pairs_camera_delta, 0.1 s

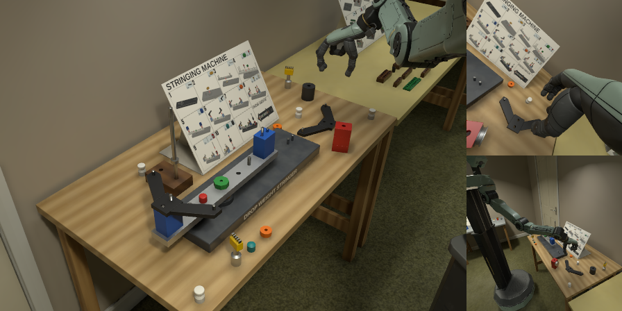R 337 -287 1525, -1 81 59, -85 -32 42, 68, tips 20 13 149, 31 99 150, 8 100 150, -13 49 80. Base. Camera 895, 1 -81 -59

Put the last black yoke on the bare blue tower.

position x=+0 y=+15 z=+11 grip=-1 thumb thumb_x=+0 thumb_y=+0 thumb_z=+0 index index_x=+0 index_y=+0 index_z=+0 middle middle_x=+0 middle_y=+0 middle_z=+0 ring ring_x=+0 ring_y=+0 ring_z=+0 | base forward=+0 left=+0 turn_left=+0.0
